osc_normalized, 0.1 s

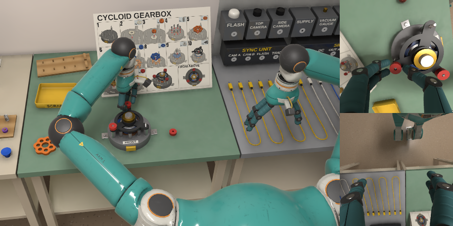R 346 -136 205, 0 0 -100, 0 100 0, 126, tips 0 -75 146, 12 74 147, -12 74 147. L 579 275 89, 4 -1 -100, -91 41 -4, 26, tips 0 22 146, 12 -21 147, -12 -21 147. Base. Camera -418 302 1081, 68 -12 -72, -13 -99 4

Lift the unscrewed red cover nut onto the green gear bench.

[0.000, 0.000, 0.000, 0.000, 0.000, 0.000, -1.00, 0.000, 0.000, 0.000, 0.000, 0.000, 0.000, 0.000, 0.000, 0.000, 0.000, 0.000, 0.000, -0.001, -0.001, 0.022, 0.67, 0.000, -0.027, 0.000, 0.000, 0.032, 0.000, 0.000, 0.022, 0.001, 0.000, 0.000, 0.000]
